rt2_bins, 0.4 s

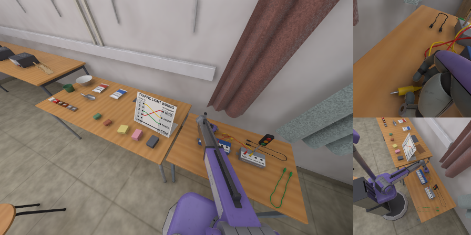R 770 148 9, 40 -2 -92, -4 -100 0, 8, tips 17 29 104, 18 67 105, 6 36 86, -8 31 78, -18 32 70. Base. Head 23 49. Camera 29 203 926, 61 26 -75, 39 -92 0

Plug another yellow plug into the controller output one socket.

0 130 128 129 128 127 178 233 128 128 128 128 128 128 128 128 128 128 128 128 128 128 128 128 128 128 128 128
